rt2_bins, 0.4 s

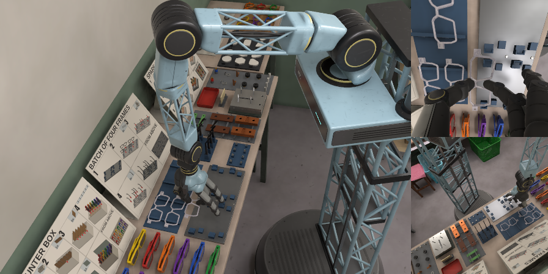R 558 26 68, 0 0 -100, -92 38 0, 18, tips 0 -23 175, 30 98 175, 0 18 177, -30 98 175. Camera 532 1026 1390, -3 -71 -71, -99 11 -7

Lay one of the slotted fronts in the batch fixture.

0 119 151 112 129 129 128 250 128 128 128 128 128 128 128 128 128 128 128 128
